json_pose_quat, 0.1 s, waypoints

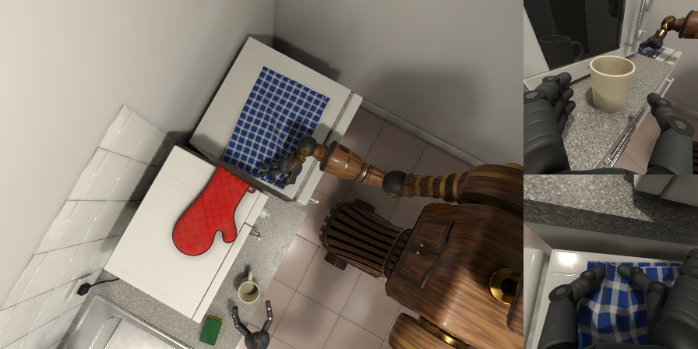R 592 -11 22, 12 66 -74, 96 10 24, 16, tips 0 -17 144, 23 101 131, 0 17 146, -23 101 131. L 455 465 134, 63 -75 -20, -77 -64 0, 108, tips 0 63 145, 23 -62 147, 0 -62 147, -23 -61 147. Camera 616 99 1385, 4 -8 -100, -88 -48 0
{"right": {"position": [0.592, -0.011, 0.022], "rotation": [0.176, -0.593, -0.720, -0.314], "gripper": 0.016, "thumb": [0.000, -0.017, 0.144], "index": [0.023, 0.101, 0.131], "middle": [0.000, 0.017, 0.146], "ring": [-0.023, 0.101, 0.131]}, "left": {"position": [0.455, 0.465, 0.134], "rotation": [0.267, 0.702, -0.330, 0.571], "gripper": 0.108, "thumb": [0.000, 0.063, 0.145], "index": [0.023, -0.062, 0.147], "middle": [0.000, -0.062, 0.147], "ring": [-0.023, -0.061, 0.147]}}

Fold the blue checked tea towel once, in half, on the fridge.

{"right": {"position": [0.591, -0.011, 0.020], "rotation": [0.179, -0.595, -0.719, -0.312], "gripper": 0.031, "thumb": [0.000, -0.028, 0.146], "index": [0.023, 0.103, 0.129], "middle": [0.000, 0.021, 0.147], "ring": [-0.023, 0.103, 0.129]}, "left": {"position": [0.456, 0.465, 0.134], "thumb": [0.000, 0.064, 0.145], "ring": [-0.023, -0.062, 0.147]}}
